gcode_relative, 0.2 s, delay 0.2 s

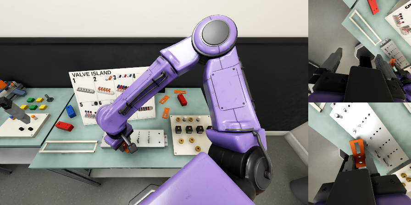R 354 -51 102, 0 0 -100, 34 -94 0, 32. L 514 225 295, 0 0 -100, 0 -100 0, 94. Base. Head -34 49. Camera 115 -44 607, 55 -37 -75, -56 -83 0

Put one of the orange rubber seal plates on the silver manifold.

T1 G91 G1 X6.6 Y-3.7 Z0.2 A0.0 B0.1 C-7.2 S27.5
